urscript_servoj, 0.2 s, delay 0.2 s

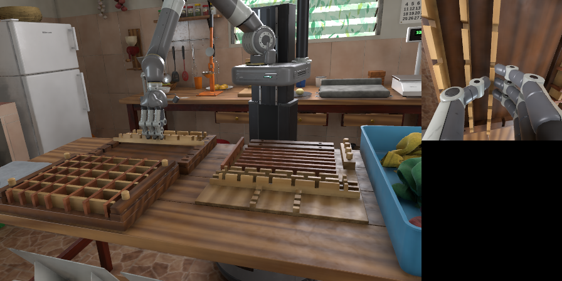R joints 35 39 2 116 16 23 -76, 508 -246 82, 18 6 -98, 94 27 18, 4, tips 0 -15 175, 30 13 178, 0 13 178, -30 13 178. Torso joints 830. Base. Camera 1355 626 418, -78 -55 -30, -56 82 -6
servoj([0.6029, 0.6791, 0.0276, 2.0210, 0.2802, 0.4019, -1.3189])
rq_move(248)
set_thumb([0.000, -0.015, 0.175])
set_index([0.030, 0.013, 0.178])
set_middle([0.000, 0.013, 0.178])
set_ring([-0.030, 0.013, 0.178])
set_torso([0.830])
set_base([0.000, 0.000, 0.0000])

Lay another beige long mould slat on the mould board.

servoj([0.3947, 0.7335, -0.1372, 1.9341, 0.1648, 0.5332, -1.1812])
rq_move(255)
set_thumb([0.000, 0.004, 0.166])
set_index([0.030, 0.000, 0.172])
set_middle([0.000, -0.001, 0.172])
set_ring([-0.030, -0.002, 0.172])
set_base([0.000, 0.000, 0.0001])
